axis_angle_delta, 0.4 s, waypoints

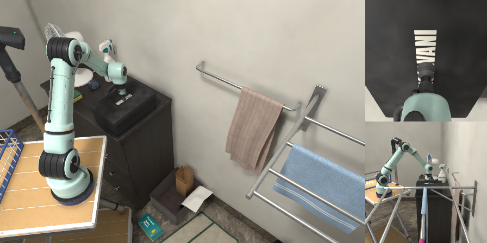R 452 448 116, 0 0 -100, -85 52 0, 0. Camera 673 -676 1068, 7 69 -72, 99 -10 -1

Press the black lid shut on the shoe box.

position: 0.1 -0.1 0.7; rotation: -0.63 -0.77 0.08 0.1
